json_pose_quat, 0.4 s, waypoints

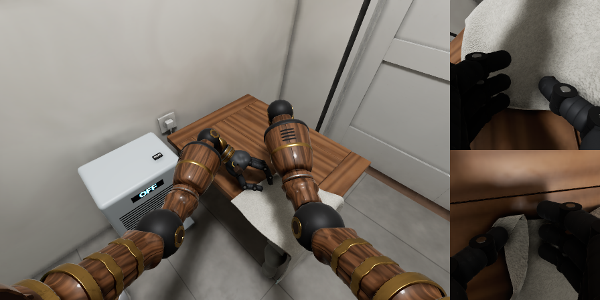R 664 -194 479, -9 -27 -96, -68 -69 26, 28, tips 0 -25 145, 23 20 146, 0 20 146, -23 19 146. L 588 -102 482, -30 -79 -53, -38 61 -70, 25, tips 0 22 145, 23 -21 146, 0 -21 146, -23 -21 146. Head 3 46. Camera 130 4 1104, 70 3 -72, 5 -100 0
{"right": {"position": [0.664, -0.194, 0.479], "rotation": [0.143, 0.919, -0.367, 0.009], "gripper": 0.028, "thumb": [0.000, -0.025, 0.145], "index": [0.023, 0.020, 0.146], "middle": [0.000, 0.020, 0.146], "ring": [-0.023, 0.019, 0.146]}, "left": {"position": [0.588, -0.102, 0.482], "rotation": [0.224, 0.106, -0.869, 0.428], "gripper": 0.025, "thumb": [0.000, 0.022, 0.145], "index": [0.023, -0.021, 0.146], "middle": [0.000, -0.021, 0.146], "ring": [-0.023, -0.021, 0.146]}, "head": [0.050, 0.798]}

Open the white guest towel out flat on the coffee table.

{"right": {"position": [0.679, -0.212, 0.479], "rotation": [0.154, 0.917, -0.366, 0.034], "gripper": 0.011, "thumb": [0.000, -0.014, 0.142], "index": [0.023, 0.014, 0.145], "middle": [0.000, 0.015, 0.145], "ring": [-0.023, 0.013, 0.145]}, "left": {"position": [0.587, -0.102, 0.480], "rotation": [0.226, 0.108, -0.869, 0.427], "gripper": 0.031, "thumb": [0.000, 0.028, 0.146], "middle": [0.000, -0.022, 0.147]}}
